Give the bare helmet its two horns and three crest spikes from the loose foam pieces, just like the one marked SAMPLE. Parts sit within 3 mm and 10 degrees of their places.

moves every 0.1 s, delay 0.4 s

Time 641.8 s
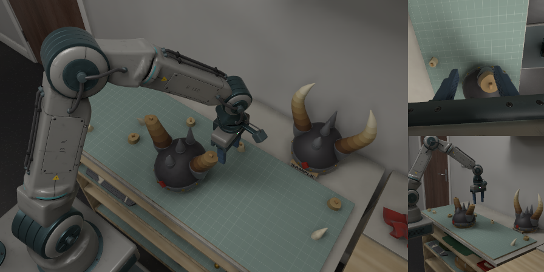C553 R527704387504600498441501419057e451603363

R552525495497496493500
R550529495497495493500
R549532495497495493500
R548534496496496493500
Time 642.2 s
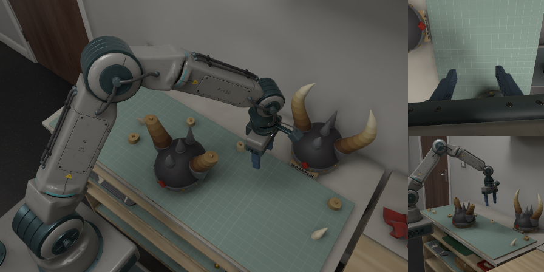C553 R551708384513599494446502416064e465612369

R547535496496496493500
R546535495497496493500
R547535493497496493500
R547534493496496493500
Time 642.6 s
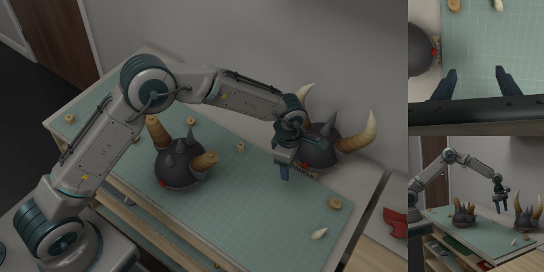C553 R571721382522597490452503412064e479627372

R544533493496495493500
R539531493496495493500
R531527493497496494500
R521522496497497495500
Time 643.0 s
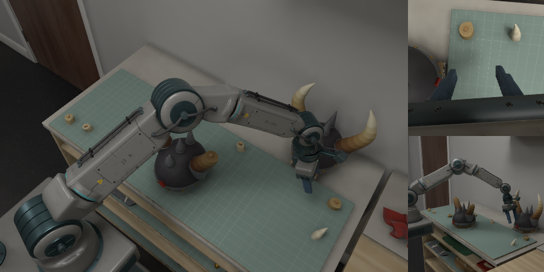C553 R591735379531594487457502410064e492645373

R511515498
hold
R501501499500500499500
hold
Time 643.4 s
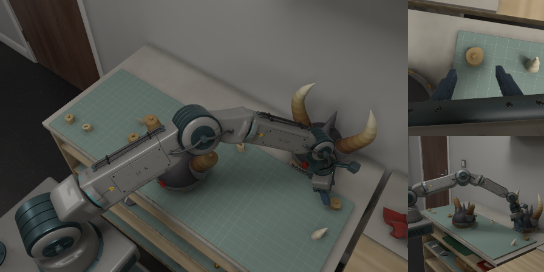C553 R604747376540590484463500407064e500661371

hold
R506512499
R511522498500500500488
R511524497
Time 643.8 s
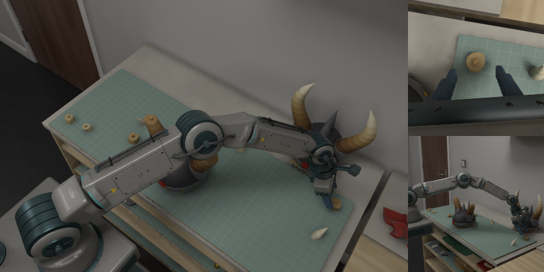C553 R605748376541590484463500407064e501662371

R508515498500499499493
R504508498
R503505499500500500500
hold
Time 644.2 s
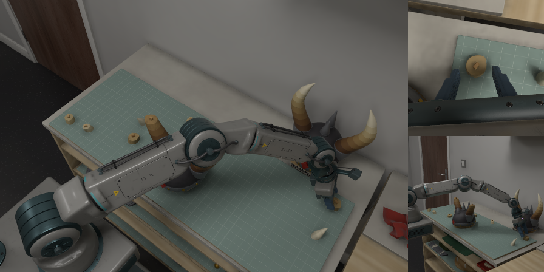C553 R608755375540590484463500407046e503671369

R500501500
hold
R500500500500500500481
hold
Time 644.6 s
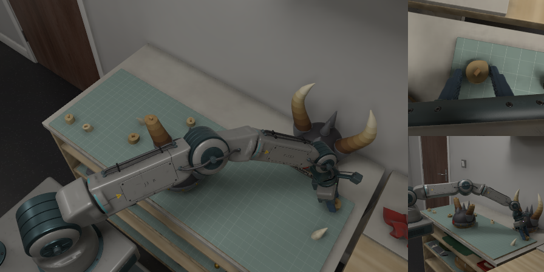C553 R609758375541590483463500407046e505674367

hold
hold
hold
hold
R495490502
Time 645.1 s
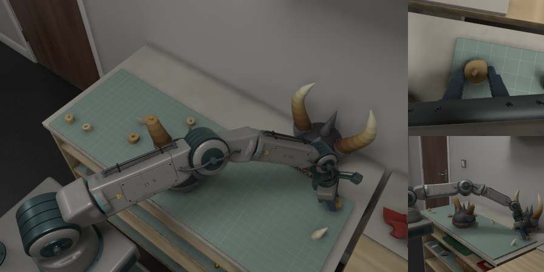C553 R609757375541590484463500407037e505674367

R489479503
R481466505500498500500
R475460504500496500500
R471455505500493501500
R470453504500492501500
R470453504500492501500
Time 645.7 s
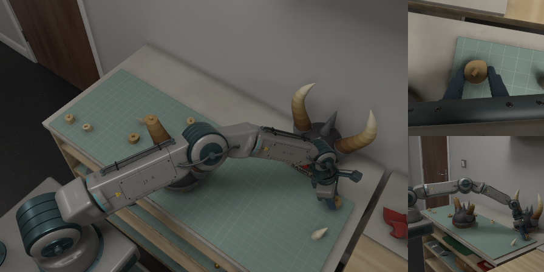C553 R607752376541590484463500407037e501664370

R469454505500492501500
R468455504500491501500
R467455504500491501500
R467455504500491501500
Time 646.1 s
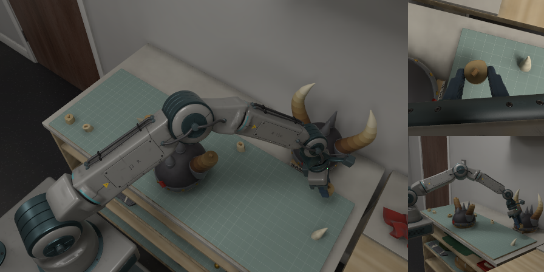C553 R593731378542590489474500403037e490640372

R466456505500491501500
R465457505499492501500
R464458505499492501500
R462460506500491500500
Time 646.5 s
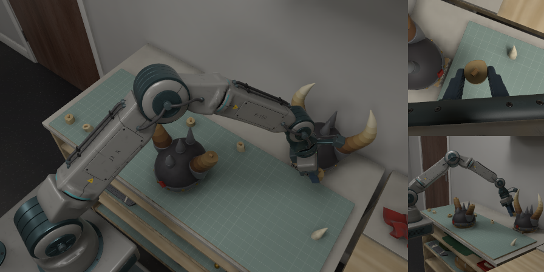C553 R581714379543590494486500401037e477620367

R460462505500491500500
R457465506500491500500
R454470507500492500500
R451480507500493500500
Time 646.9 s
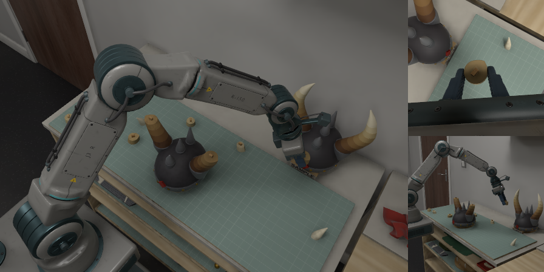C553 R567697382543590499498500400037e461606360

R448489507500495500500
R447503507499497500500
R448514507
R453526506500500501500
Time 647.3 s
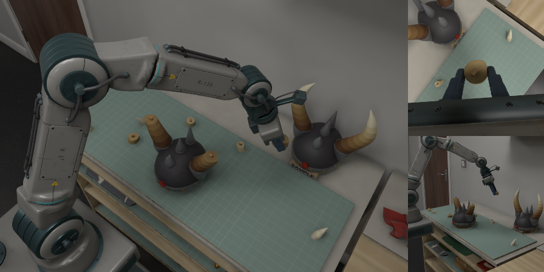C553 R546682385544590505512500401037e445596350

R459534506
R469537504
R477536503
R487529502
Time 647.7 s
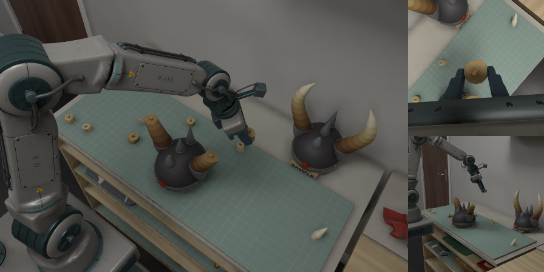C553 R526685387544590506515499401037e433591343

R494521501
R498511500
R499504500
hold
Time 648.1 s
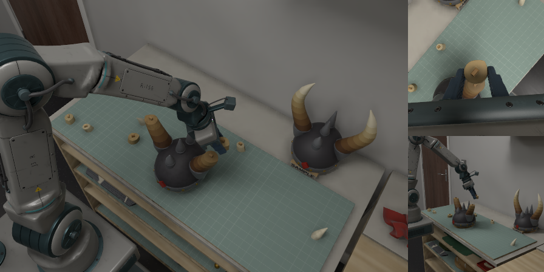C553 R514700388543590506514500401037e433592346

hold
R500500500
R498501500502500500500
R495501499503501501500
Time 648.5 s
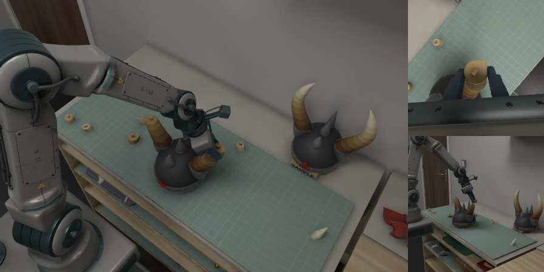C553 R513704389543590506514500401037e433593348

R494501499504501502500
R494502499504501502500
R495503499504501501500
R495503500503501501500
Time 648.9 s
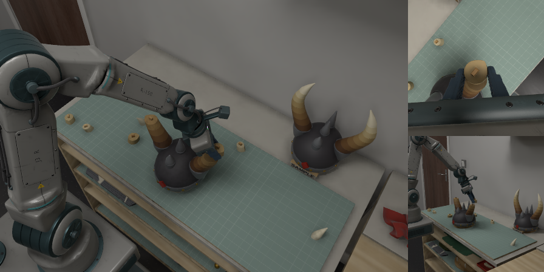C553 R513705389543590508514502401037e433592347

R496503500502500501500
R497503500
R499504499501500500500
R500504499
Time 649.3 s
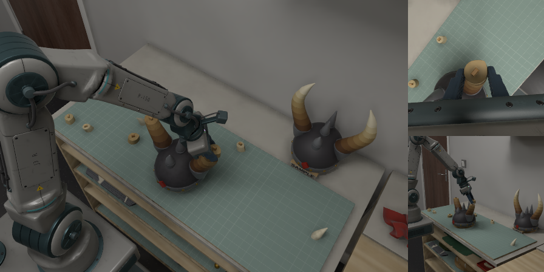C553 R510706388541590512512508401037e433592345

R500505500
R500505500
R500506500
R500506500
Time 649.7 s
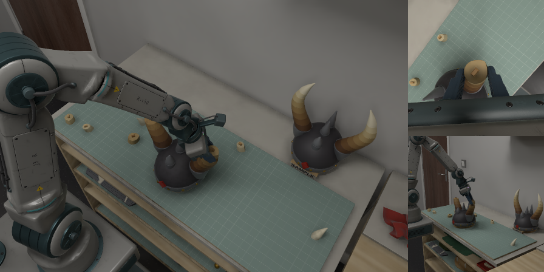C553 R510707388541590513512509401037e433592345

R500506500
R500506500
R499507501
R500500500
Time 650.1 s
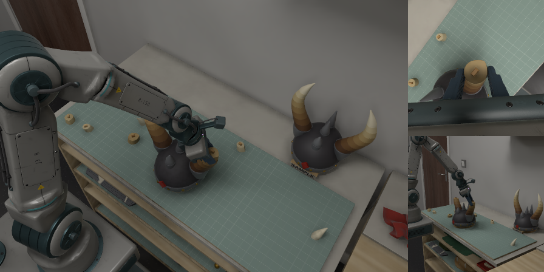C553 R510709388541590513512509401037e434593347

R499500501
hold
hold
hold
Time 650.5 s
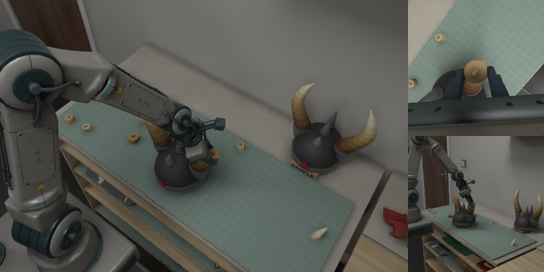C553 R510710388541590514512509401037e434593348

hold
R500501500500500500515
hold
hold
R499499500
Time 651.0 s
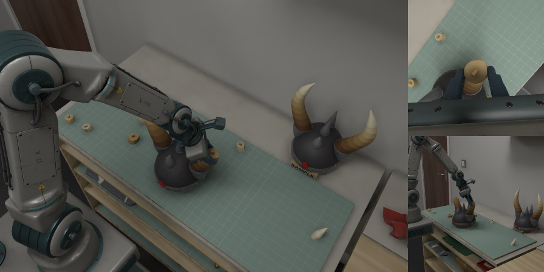C553 R510710388541590513512509401037e434593348

R499498500
R498490502
R495480504
R484472512500500502500
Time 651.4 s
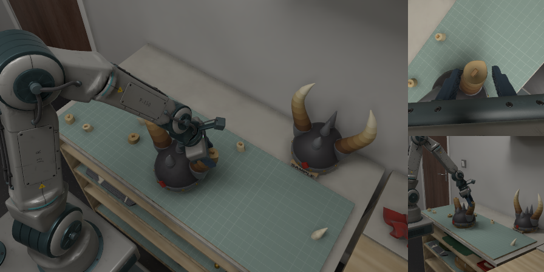C553 R510710388541590513512509401052e434593348

R473470520499499503500
R463475528498498504500
R458482531497498505512
R455489533497498505500
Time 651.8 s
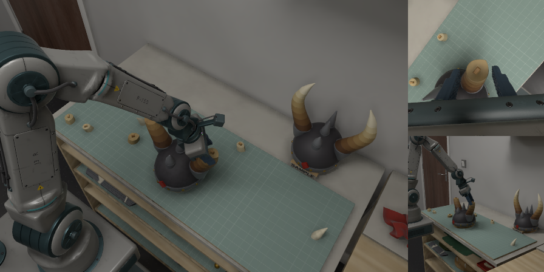C553 R507703390540591513512509401052e431591342

R454494534497497506500
R454499534497497506500
R454503535498497506500
R454508534498497506500
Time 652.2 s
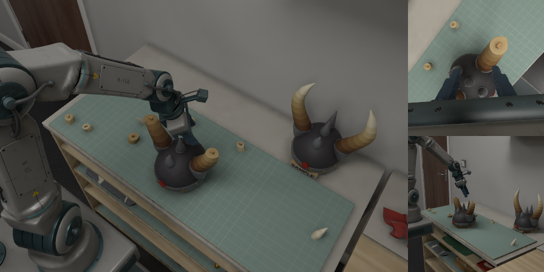C553 R492695401535593511514507401064e426590338

R455513533497497506500
R458519532497498506500
R460526530498498506500
R463534526498497506500
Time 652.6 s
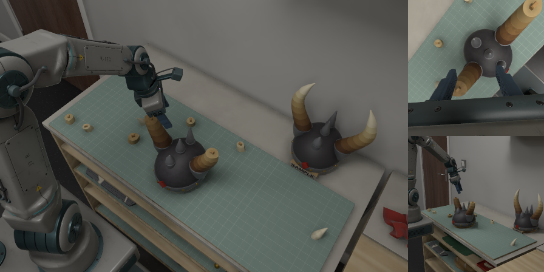C553 R473695415528596509518504402064e424591344

R468540523498497506500
R474546519498497506500
R479549516499497506500
R484552511499497506500
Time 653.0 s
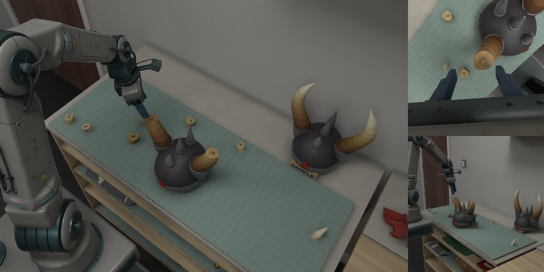C553 R455704428519598506521502402064e423595358

R488554507498498506500
R492550504498497506500
R495544503499497506500
R497534501499498505500
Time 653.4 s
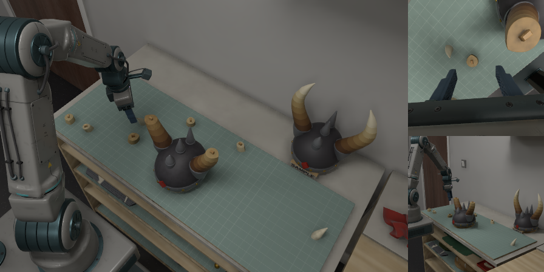C553 R445723435511599503525501403064e423603375

R498524500499499504500
R499512500500499502500
R500504499
hold
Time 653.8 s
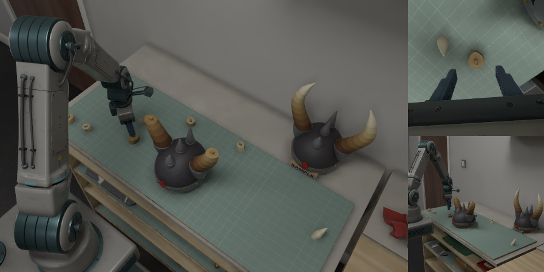C553 R441743437502600501528500404064e429613388

R500500500
R500501500
R501510500
R501520500500500500488
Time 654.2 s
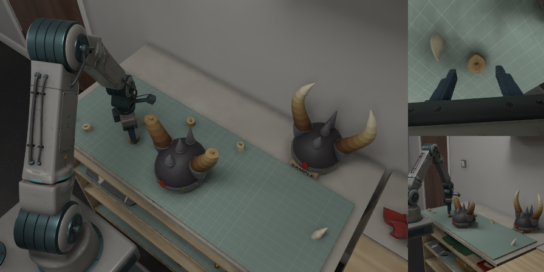C553 R441748437500600500529500404064e431615390

R501522500
R500516500500500500487
R500509500
R500506500
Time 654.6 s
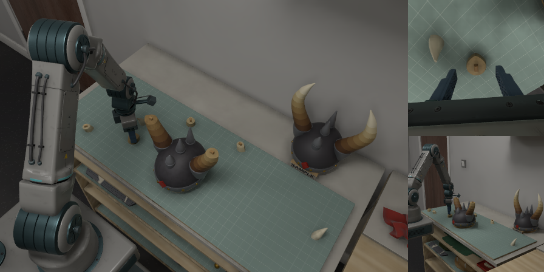C553 R441752437500600500529500404059e432618393

hold
hold
R500500500500500500481
R500500500
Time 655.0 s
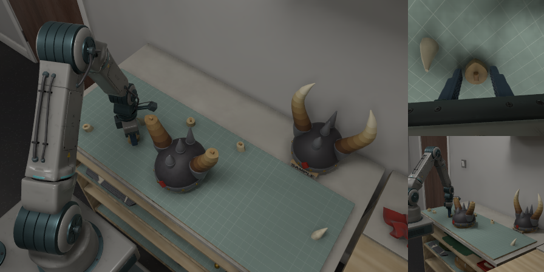C553 R441757437500600500529500404046e432621396

hold
hold
R500491500500500500490
R500482500
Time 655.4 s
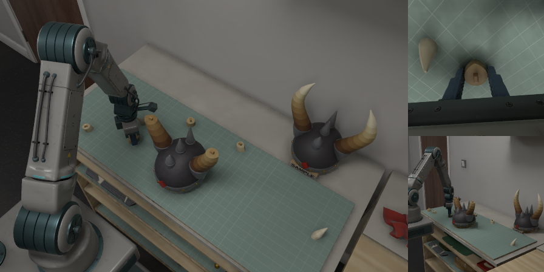C553 R441758437500600500529500404038e432621396

R500477499500496500500
R500478499500492500500
R500477500500486500500
R500476500500482500500
R500475499500480500500
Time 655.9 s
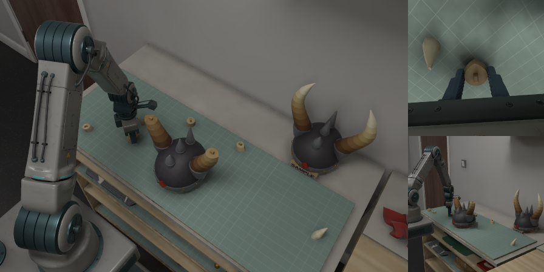C553 R441752437500600500531500405038e431617392

R501475499500480500500
R500474500499480500500
R500474500499480500500
R501475500500479500500
